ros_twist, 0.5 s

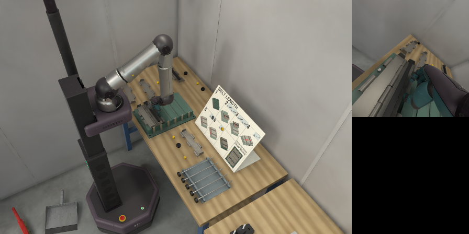R 346 59 75, 0 1 -100, -4 100 1, 17, tips 15 24 123, 15 69 124, 6 45 63, -10 43 56, -22 42 51. Base. Camera -182 -1120 1488, 32 57 -75, 87 -49 1

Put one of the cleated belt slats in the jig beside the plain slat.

twist: {linear: {x: 0.002, y: -0.001, z: -0.013}, angular: {x: 0.00, y: 0.00, z: 0.00}}
gripper: {position: 0.024}
thumb: {thumb_x: -0.001, thumb_y: -0.056, thumb_z: 0.015}
index: {index_x: -0.008, index_y: 0.052, index_z: 0.015}
middle: {middle_x: 0.000, middle_y: 0.000, middle_z: 0.000}
ring: {ring_x: 0.000, ring_y: 0.000, ring_z: 0.000}
little: {little_x: 0.000, little_y: 0.000, little_z: 0.000}
cmd_vel: {linear: {x: 0.000, y: 0.000}, angular: {z: 0.000}}
